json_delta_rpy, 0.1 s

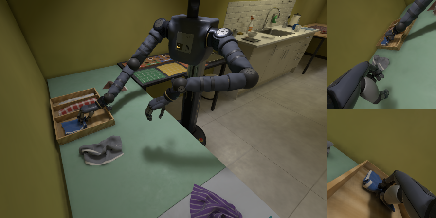R 773 -305 28, 52 -17 -84, 80 -27 54, 0, tips 17 40 125, 24 55 127, 5 54 127, -13 47 122, -28 49 110. L 571 137 182, 8 -3 -100, -66 75 -8, 34, tips 15 -22 124, 21 -71 125, 4 -71 125, -13 -72 122, -28 -73 109. Base. Camera 1059 566 732, -63 -48 -61, -62 78 2

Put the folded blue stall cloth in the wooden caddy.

{"right": {"position": {"x": 0.3, "y": -0.4, "z": 0.0}}}
